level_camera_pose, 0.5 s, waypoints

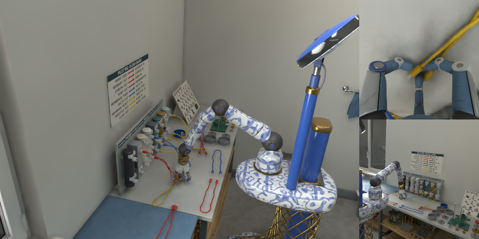R 31 1155 1561, -8 98 16, -91 -14 39, 28, tips 0 -22 132, 19 11 133, -19 11 132. Base. Camera 1158, 1 43 90, 100 -2 0
R508789640492598516409486539028t500500500i500500500m500500500 B500500500

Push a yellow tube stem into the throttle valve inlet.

R508789640492598516410486540027t500502501i498498500m502499500
